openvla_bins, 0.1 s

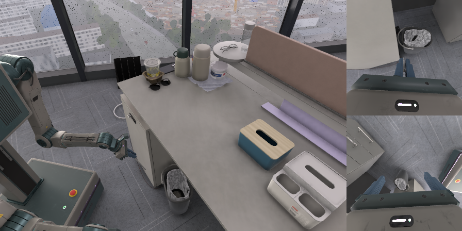R -170 450 718, 19 58 79, -98 8 18, 110. L -227 230 1219, 59 49 64, 20 68 -71, 6. Camera 1503, -1 -72 -69

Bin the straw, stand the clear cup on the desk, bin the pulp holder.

128 128 128 128 128 128 255 137 131 128 128 128 128 0
